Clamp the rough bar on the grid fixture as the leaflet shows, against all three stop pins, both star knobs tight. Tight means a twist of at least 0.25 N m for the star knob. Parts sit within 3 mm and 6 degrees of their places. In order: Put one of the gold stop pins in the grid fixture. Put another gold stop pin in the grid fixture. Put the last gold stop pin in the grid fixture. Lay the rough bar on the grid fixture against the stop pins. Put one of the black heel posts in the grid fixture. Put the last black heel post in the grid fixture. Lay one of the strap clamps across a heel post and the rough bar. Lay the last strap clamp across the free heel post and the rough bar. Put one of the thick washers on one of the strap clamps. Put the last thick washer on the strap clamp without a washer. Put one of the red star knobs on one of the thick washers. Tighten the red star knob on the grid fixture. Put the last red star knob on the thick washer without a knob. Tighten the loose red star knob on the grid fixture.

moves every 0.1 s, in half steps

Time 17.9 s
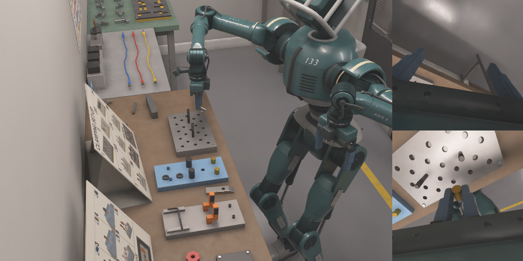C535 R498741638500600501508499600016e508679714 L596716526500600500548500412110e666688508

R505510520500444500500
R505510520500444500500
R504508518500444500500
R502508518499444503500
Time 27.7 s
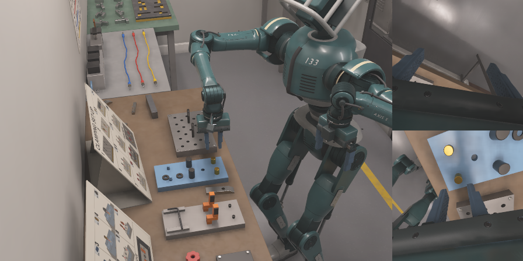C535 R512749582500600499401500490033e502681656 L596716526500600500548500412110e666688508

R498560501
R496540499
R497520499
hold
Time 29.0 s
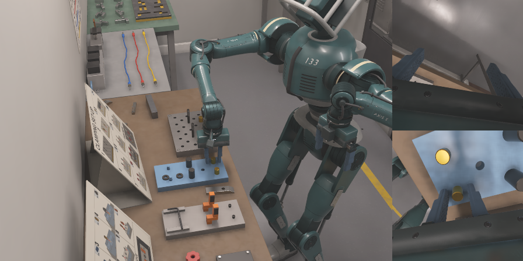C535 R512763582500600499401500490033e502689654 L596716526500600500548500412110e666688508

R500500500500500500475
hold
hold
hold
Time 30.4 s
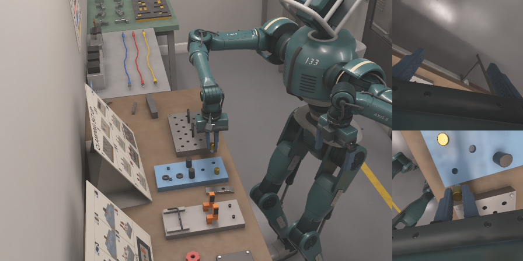C535 R511749589499600499401499490016e501682660 L596716526500600500548500412110e666688508

R485478598
R485486604
R483494605
R484504601
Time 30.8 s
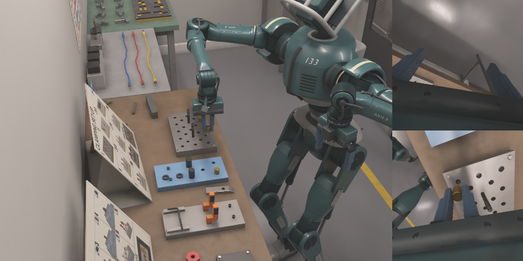C535 R507747611500600499401499490016e499679682 L596716526500600500548500412110e666687508

R487520585
R488534563
R493542536e504514530
R496540514e501510508
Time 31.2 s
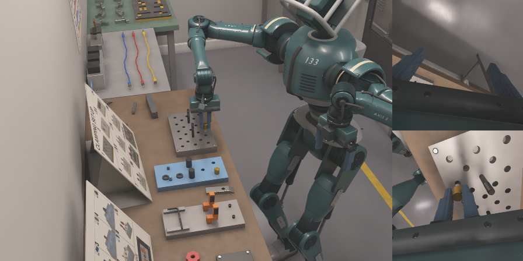C535 R506754622500600499401500490016e500682695 L596715526500600500548500412110e666687508

R499524503
R500508500
hold
hold
R501504502
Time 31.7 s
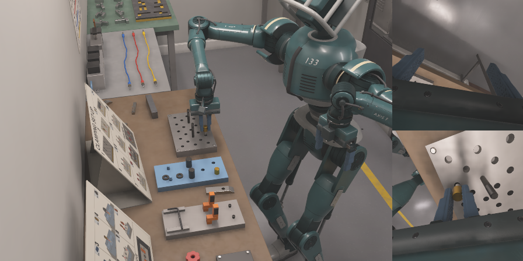C535 R505756622500600499401500490016e500683695 L596715526500600500548500412110e666688508

R503508501
R503510501
R501510502
R501516504
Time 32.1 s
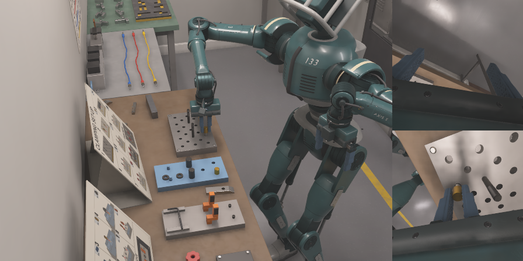C535 R506758623500600499401500490016e500684695 L596716526500600500548500412110e666688508

R501522504
R501520504
R501514504
hold
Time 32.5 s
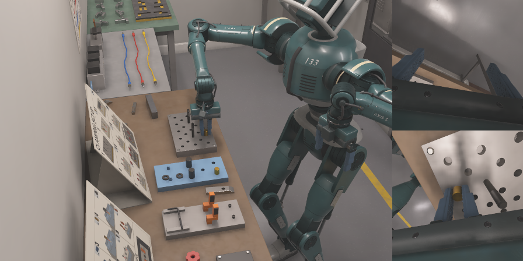C535 R506762623500600498401499490016e500686695 L596716526500600500548500412110e666688508

hold
hold
R501502504502500499515
R501502504502500499510
R501502502
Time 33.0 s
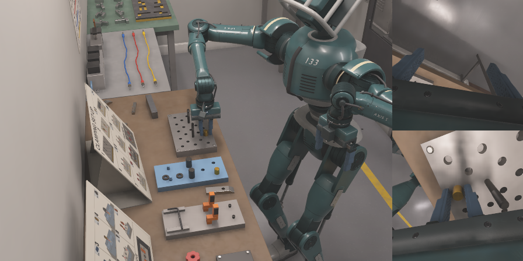C535 R506762623500600499401500490027e500686695 L596716526500600500548500412110e666688508

hold
hold
hold
R498474501
R499448503
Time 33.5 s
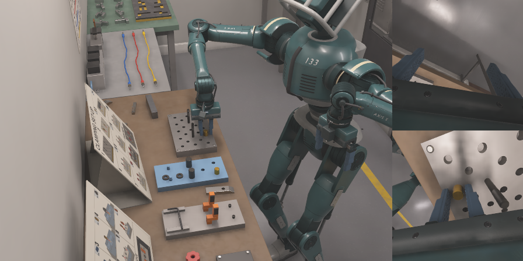C535 R506760623500600499401500490026e500685695 L596716526500600500548500412110e666688508

R500432500
R502434495500498500507
R504444469
R508460442
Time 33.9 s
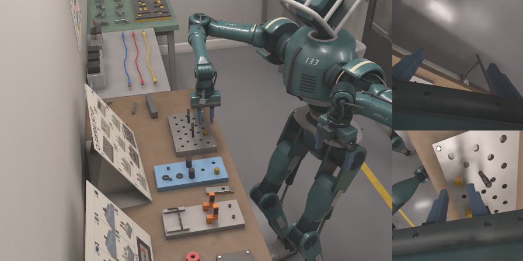C535 R506747621500600499401499489033e501680695 L596715526500600500548500412110e666688508

R513476413e490480415
R518492397e494486394
R519504388
R518510386500498500500
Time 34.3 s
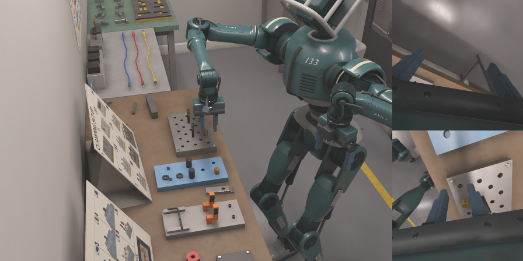C535 R509744600500600500401500489033e499677674 L596716526500600500548500412110e666688508

R516516387
R516524387
R518532390
R517538401498498501500
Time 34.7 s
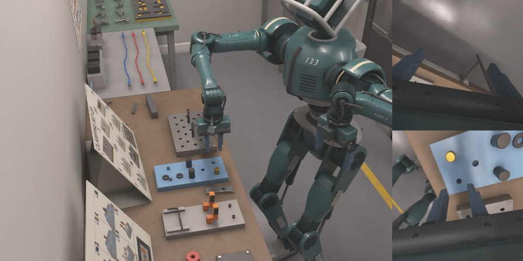C535 R513749576500600500401500488033e504682650 L596716526500600500548500412110e666687508

R512542435
R504540469
R499526490
hold
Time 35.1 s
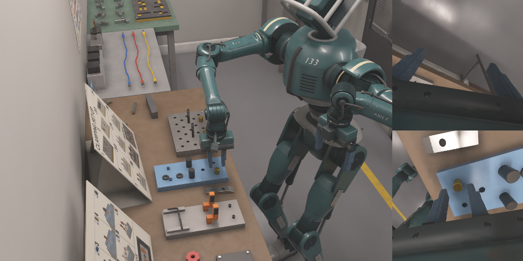C535 R514756567500600500401500487033e508687640 L596716526500600500548500412110e666688508

hold
hold
R499516498
R501530496
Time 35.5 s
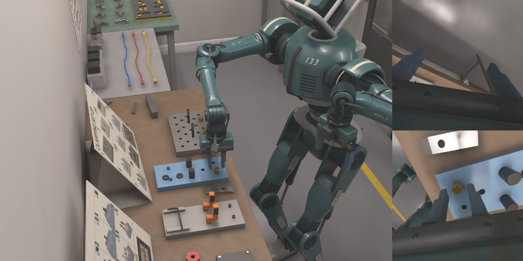C535 R514758567500600499401500487033e508688640 L596716526500600500548500412110e666688508

R501536497
R500530500
R499518503
hold
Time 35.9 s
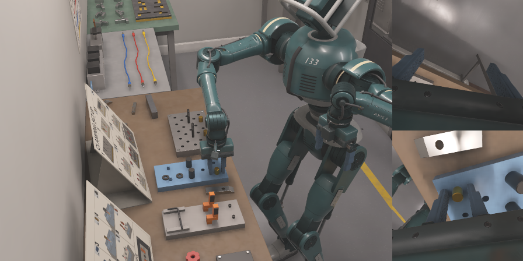C535 R514764567500600499401500487033e508691640 L596716526500600500548500412110e666688508

R500500500
R500500500500500500474
hold
R500500500
hold
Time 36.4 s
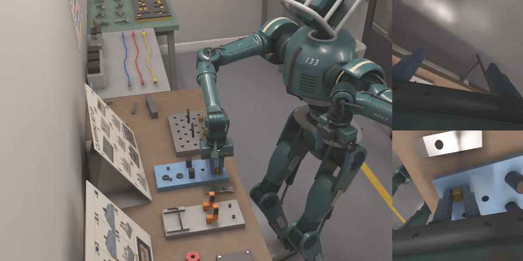C535 R514764567500600499401500487018e508691640 L596716526500600500548500412110e666688508

hold
hold
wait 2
R500476500
R499450503
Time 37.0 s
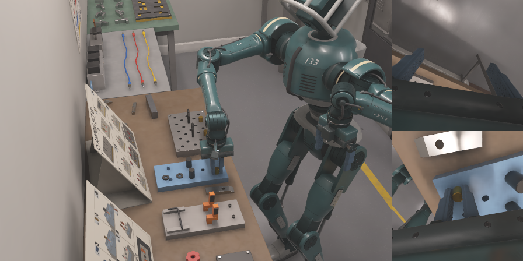C535 R514762567500600499401500487016e508690640 L596716526500600500548500412110e666688508

R496430512
R492426526
R482430553
R475438576500500500500
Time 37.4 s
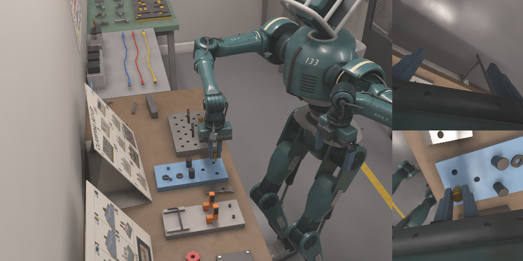C535 R512747573500600499401499487016e505682647 L596716526500600500548500412110e666688508

R468454593e471464594
R467468602
R467478608
R470484610
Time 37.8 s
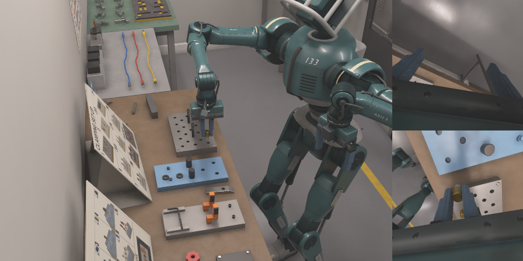C535 R506739594499600498401499487016e500676669 L596716526500600500548500412110e666687508

R471494607
R474508598
R481528568
R489546537
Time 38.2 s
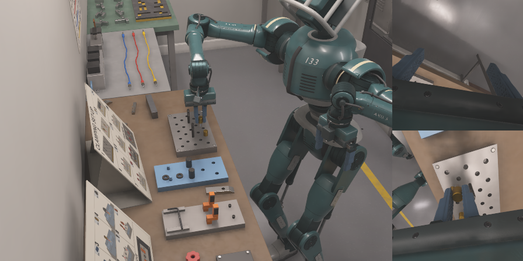C535 R501741613500600498401499487016e500678688 L596715526500600500548500412110e666687508

R496560514e498520507
R499564503
R502560499
R502550499
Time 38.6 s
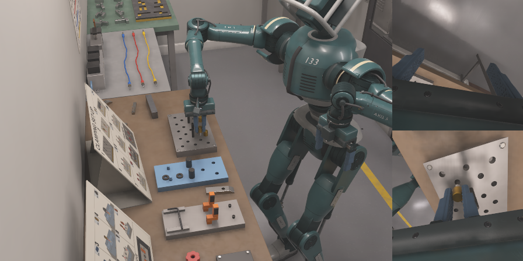C535 R500754615500600499401500487016e499683688 L596716526500600500548500412110e666687508

R501528497
hold
hold
hold
R499500503
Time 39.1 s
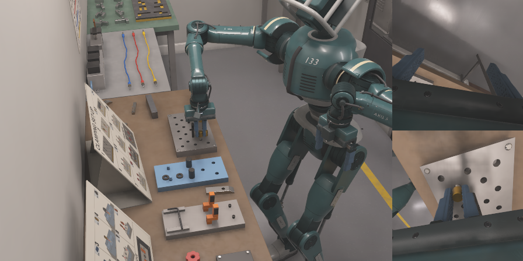C535 R501757615500600499401499487016e499684688 L596716526500600500548500412110e666687508

R499502504
R499506504
R501510502
R500516500
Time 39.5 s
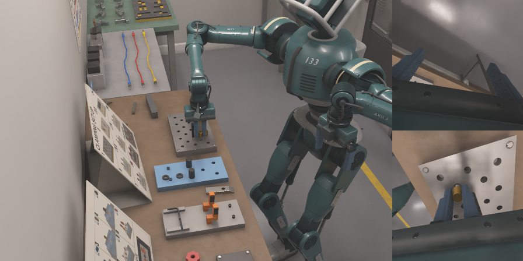C535 R501758615500600499401500487016e499685688 L596716526500600500548500412110e666687508

R500522500
R499520503
R499514503
hold
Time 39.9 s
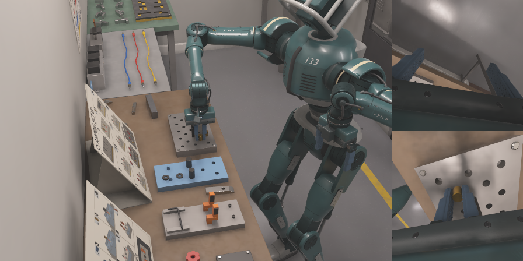C535 R501762615500600499401500487016e499687688 L596716526500600500548500412110e666687508

hold
hold
R499504503500500500515
R499504503500500500510
hold
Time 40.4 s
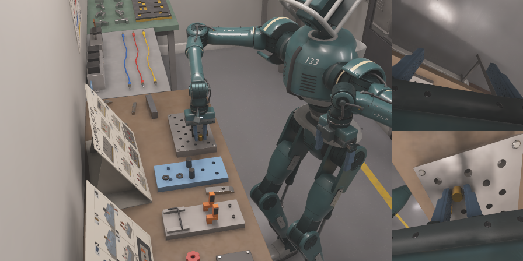C535 R500763616500600499401500487027e499687688 L596716526500600500548500412110e666687508

hold
hold
hold
R503478501
R503456503
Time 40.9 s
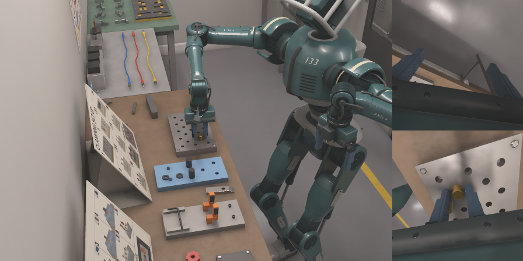C535 R501760616500600499401500487026e499686688 L596716526500600500548500412110e666687508

R502438499
R501432497
R499430498
R496436501502500499515e505462502
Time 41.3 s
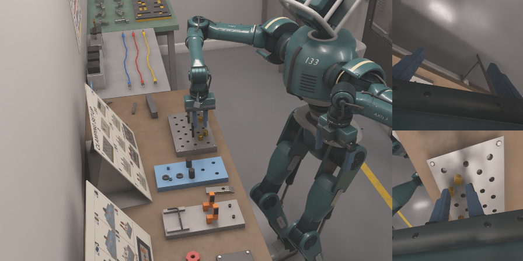C535 R501745616500600498401499487027e500681690 L596716526500600500548500412110e666687508

R486450515e506472519
R472466535500498500500
R454480558500496500500
R438492574500496500500
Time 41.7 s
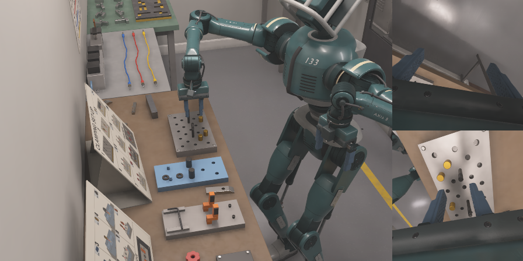C535 R493739625500600499401499485041e502677697 L596716526500600500548500412110e666687508

R429502583500496500500
R426508586502494499500
R427510584502494499500
R428512581501494502500e520506546
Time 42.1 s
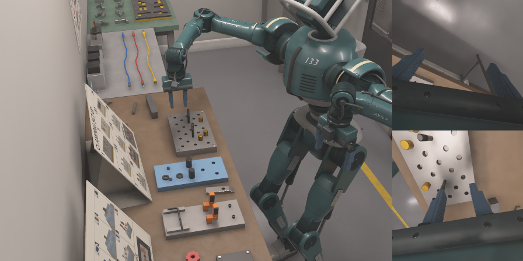C535 R478740643500600499402500481041e506680710 L596716526500600500548500412110e666688508

R432512585501496502500
R434512586500496500500
R439518586500496500500
R440522586501494502500
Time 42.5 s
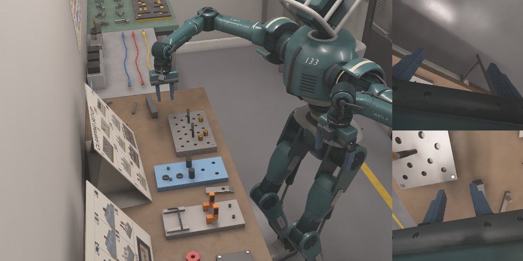C535 R465744661500600499402500478041e510682718 L596716526500600500548500412110e666687508

R438528585501494502500
R437534581500496500500
R438542574500496500500
R447546562
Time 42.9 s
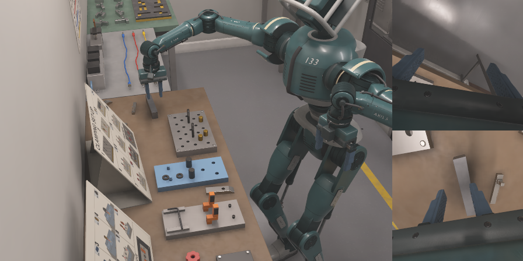C535 R452752678500600498403500474041e511686721 L596716526500600500548500412110e666687508

R467546539503498501500
R484542516e494506489
R495526504
hold
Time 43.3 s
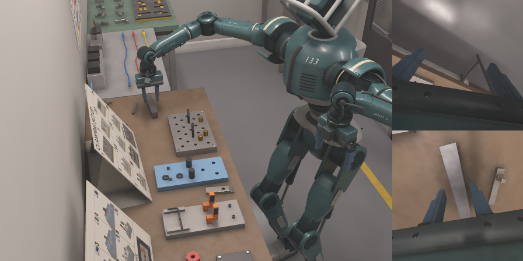C535 R449759682500600499403500474041e510688719 L596716526500600500548500412110e666687508

hold
hold
R499518496
R498538494
R501548497500498500500
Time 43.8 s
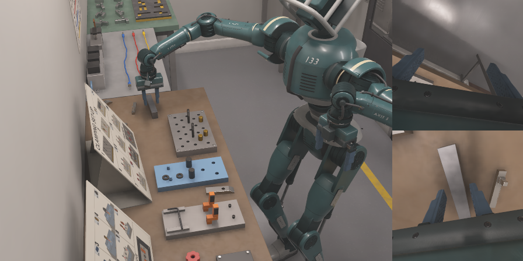C535 R449762682500600500403500474041e510689718 L597716526500600500548500412110e666687508

R502544499
R503526501
R502510499
hold
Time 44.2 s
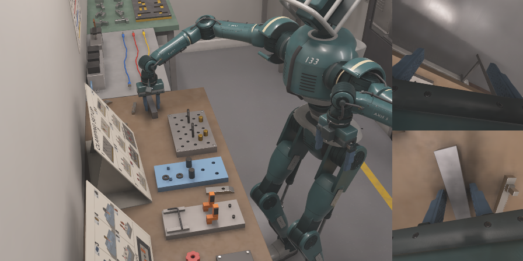C535 R449768682500600499404499473041e509691717 L596716526500600500548500412110e666687508

R500500500500500500472
hold
hold
hold
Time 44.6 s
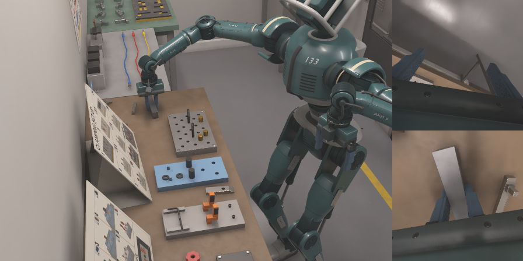C535 R449769682500600499404499473025e509691717 L596716526500600500548500412110e666687508

hold
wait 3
R500474500
R505446496
R516414480499502503500
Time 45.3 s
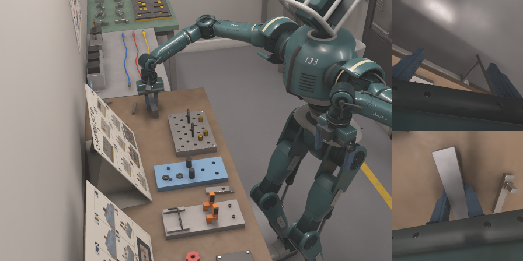C535 R449765682500600500404500473025e510690719 L596716526500600500548500412110e666687508

R538396464
R554404448500504500500
R564424440
R572442431500504500500e503478501
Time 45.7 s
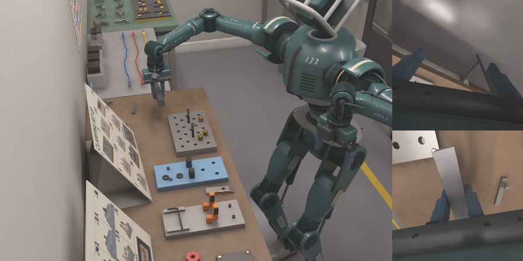C535 R460747672500600499403500475025e512685722 L596715526500600500548500412110e666687508

R574450426500504500500e498480494
R577456423500504500500e494482487
R580460424500504500500e490484482
R584464425498504501500e488484479
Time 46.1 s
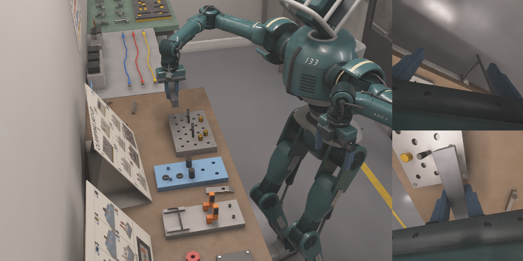C535 R475739656500600500402500479025e512681721 L596715526500600500548500412110e666687508

R586468424498506501500e487480473
R584478425
R577492429500504500500
R558518446
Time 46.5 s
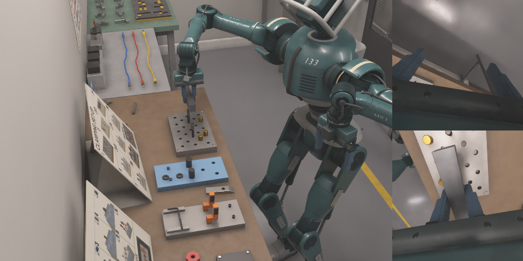C535 R493736641499600499402499482025e508678714 L596716526500600500548500412110e666688508

R537542466
R516558486
R503562497
R498554501500502500500
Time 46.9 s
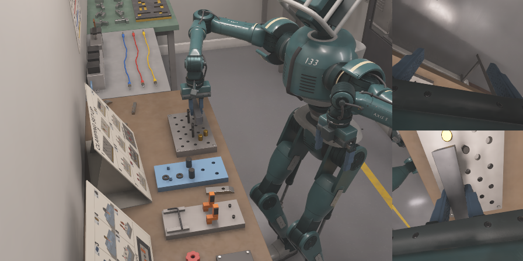C535 R497748636500600499402499483025e506682710 L596716526500600500548500412110e666688508

R500542500e496514495
R502520499e497502492
Re499496498
hold
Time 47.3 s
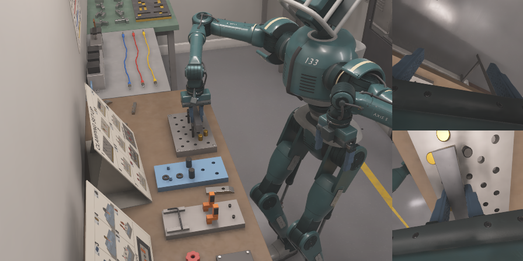C535 R497755636500600499401499484025e505684709 L596716526500600500548500412110e666688508

hold
R499506498500498500500
R501516496
R501522497502498499500
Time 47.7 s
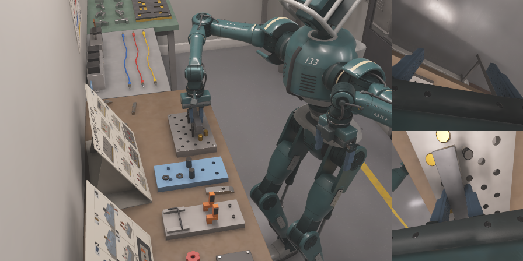C535 R497757636500600499402499483025e505685708 L596716526500600500548500412110e666687508

R503520497
R504514499
R503506497
R503496497
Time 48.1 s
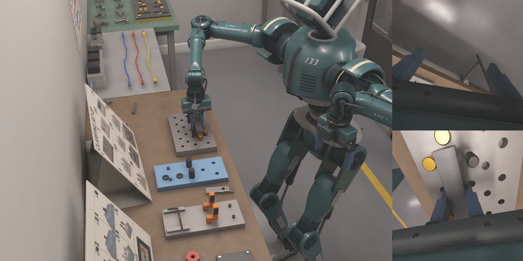C535 R497761635500600499402500482025e504687707 L596716526500600500548500412110e666687508

R505494496
R507494496
R507494496
R505494496
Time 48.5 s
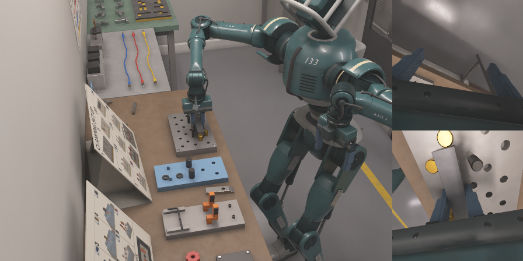C535 R498762635500600500402500482025e504687706 L596716526500600500548500412110e666687508

hold
hold
R503500497500500500515
R503500497500500500513
hold
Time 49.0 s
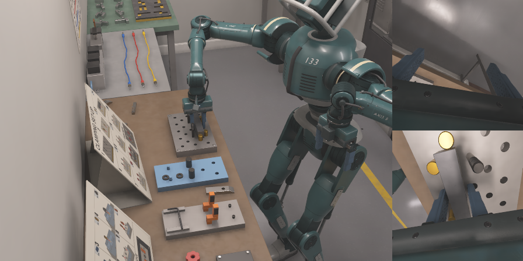C535 R499761634499600499402499482038e504687706 L597716526500600500548500412110e666687508

hold
R501502502
hold
hold
hold
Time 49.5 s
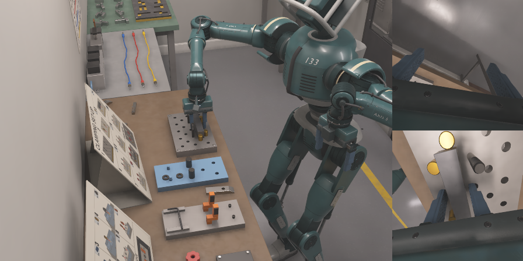C535 R499762634500600499402499482038e504687706 L596716526500600500548500412110e666687508

R503480501
R503456501
R501438497
R498432494e503468503
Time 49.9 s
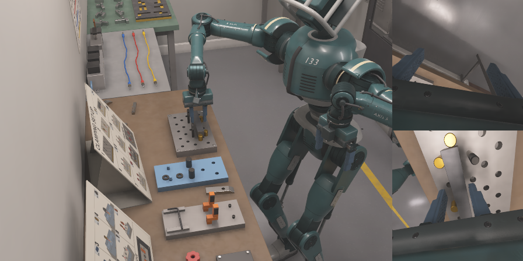C535 R499752634499600499402499482038e504684707 L596716526500600500548500412110e666687508

R497432478500502500500
R497438454500506500500
R496454425500512500500
R493472405500516500500
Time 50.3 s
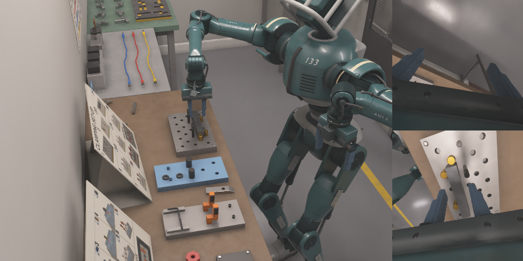C535 R498740622499600499401499489038e502678699 L596716526500600500548500412110e666688508

R492490397500518500500
R492502397500518500500
R490506398498518501500
R490506398498516501500e503500398
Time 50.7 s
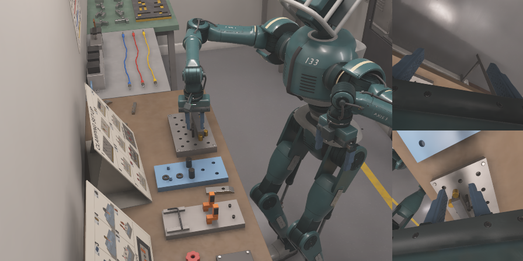C535 R496740600500600499400500502038e499678677 L596716526500600500548500412110e666688508

R490508396500516500500
R491510393500518500500
R489518394499518503500
R487526401499516503500
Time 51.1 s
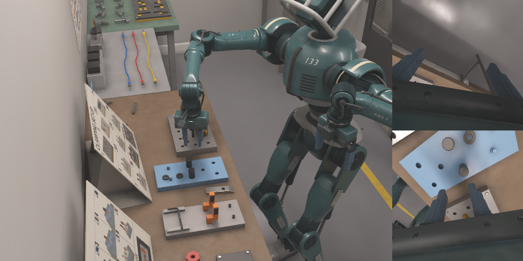C535 R494743577500600500401500514038e502680654 L596716526500600500548500412110e666688508

R491534412498516501500
R494540426498514501500
R496544451499508503500
R496540476
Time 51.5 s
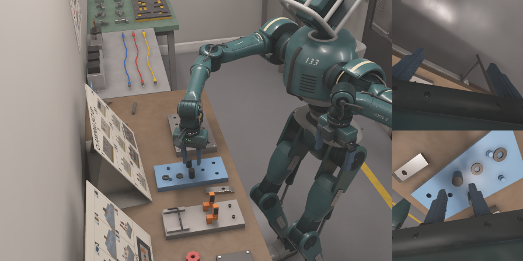C535 R493751564500600500403500522038e510686637 L596716526500600500548500412110e666688508

R496524493
R497510499
hold
hold
